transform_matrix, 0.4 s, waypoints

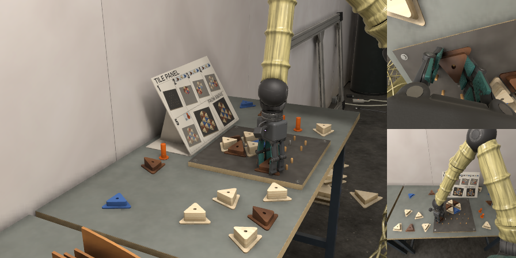R 575 -229 43, 0 0 -100, 16 -99 0, 45. Base. Camera 1254 821 625, -35 -87 -35, -92 38 -3
matrix: 0.988 0.158 -0.002 0.575 0.158 -0.988 0.001 -0.229 -0.001 -0.001 -1.000 0.043; gripper: 0.045
base: 0.000 0.000 0.000

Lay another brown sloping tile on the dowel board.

matrix: 0.987 0.158 -0.004 0.575 0.158 -0.987 0.002 -0.228 -0.003 -0.003 -1.000 0.041; gripper: 0.060
